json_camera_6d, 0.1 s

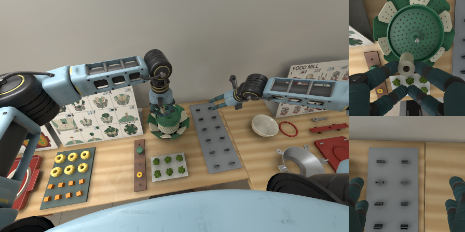R 248 -65 666, -8 14 99, 98 -16 10, 112, tips 18 -66 131, 19 65 131, -19 65 132, -19 -65 131. L -48 -20 564, 0 55 83, 100 -2 2, 15, tips 19 15 131, 19 -17 131, -19 -6 128, -19 8 128. Base. Head -9 57. Camera 700, 0 -54 -84
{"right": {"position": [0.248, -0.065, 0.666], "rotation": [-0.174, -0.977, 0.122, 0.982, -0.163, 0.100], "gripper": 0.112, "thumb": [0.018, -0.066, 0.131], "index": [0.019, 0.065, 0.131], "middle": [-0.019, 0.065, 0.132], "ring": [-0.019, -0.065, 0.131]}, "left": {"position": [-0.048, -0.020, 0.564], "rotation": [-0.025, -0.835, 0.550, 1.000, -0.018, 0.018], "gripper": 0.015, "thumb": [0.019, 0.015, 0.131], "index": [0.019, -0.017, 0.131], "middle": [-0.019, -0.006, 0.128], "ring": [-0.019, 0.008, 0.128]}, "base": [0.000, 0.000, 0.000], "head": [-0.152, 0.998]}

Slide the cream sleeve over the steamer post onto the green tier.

{"right": {"position": [0.248, -0.065, 0.666], "rotation": [-0.175, -0.977, 0.122, 0.982, -0.163, 0.100], "gripper": 0.112, "thumb": [0.018, -0.066, 0.131], "index": [0.019, 0.066, 0.132], "middle": [-0.019, 0.066, 0.131], "ring": [-0.019, -0.066, 0.132]}, "left": {"position": [-0.033, -0.036, 0.577], "rotation": [-0.026, -0.841, 0.541, 1.000, -0.021, 0.015], "gripper": 0.000, "thumb": [0.019, 0.008, 0.128], "index": [0.019, -0.005, 0.126], "middle": [-0.019, -0.003, 0.126], "ring": [-0.019, 0.005, 0.127]}, "base": [0.000, 0.000, 0.000], "head": [-0.150, 0.998]}
